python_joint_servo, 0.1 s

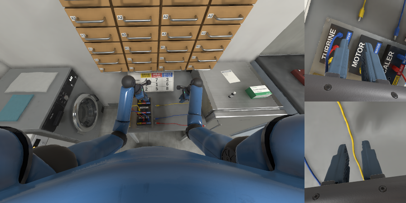R joints 13 18 89 14 -108 86, 534 -267 53, 1 23 -97, 100 -8 0, 24. L joints -15 15 111 21 -112 124, 502 27 160, 12 -38 -92, -98 -17 -6, 24. Torso joints 624. Base. Camera 97 -3 794, 50 -2 -86, -4 -100 0
right.servo_j([0.224, 0.313, 1.549, 0.240, -1.891, 1.503])
right.gripper.move(0.024)
left.servo_j([-0.259, 0.263, 1.941, 0.366, -1.950, 2.171])
left.gripper.move(0.024)
torso.move(0.624)
base.move(0.000, 0.000, 0.000)

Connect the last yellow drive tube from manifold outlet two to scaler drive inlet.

right.servo_j([0.233, 0.320, 1.546, 0.098, -1.884, 1.438])
left.servo_j([-0.378, 0.309, 1.810, 0.203, -1.940, 2.171])
